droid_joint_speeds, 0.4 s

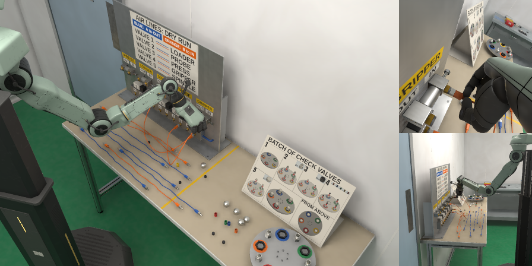R joints 50 31 81 -27 -89 69, 447 -564 188, 21 -4 -98, -50 -86 -7, 0, tips 19 46 129, 25 63 131, 8 53 82, -13 50 73. Torso joints 792. Base. Camera -845 -903 1464, 69 18 -70, 25 -97 0

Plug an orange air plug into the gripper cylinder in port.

[0.00, -0.04, 0.07, 0.00, -0.01, -0.02, 1.00, 0.004, 0.008, -0.005, -0.001, -0.002, -0.003, 0.000, 0.000, -0.003, 0.000, 0.000, -0.003, 0.000, -0.001, 0.000, -0.001]
